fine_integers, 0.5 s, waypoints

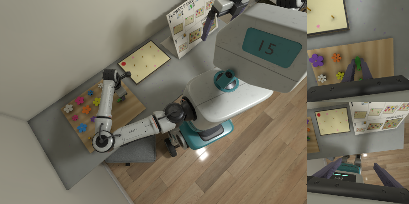R 290 -93 373, 0 0 -100, 0 -100 0, 128. L 344 425 31, 0 0 -100, -96 -27 0, 22. Base. Camera -86 390 930, 33 -13 -94, -43 -90 -2
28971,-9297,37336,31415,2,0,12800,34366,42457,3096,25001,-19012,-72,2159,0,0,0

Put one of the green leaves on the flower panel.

28971,-9297,37336,31415,2,0,12800,34513,42398,5497,23993,-20339,44,1294,-29,1,-2
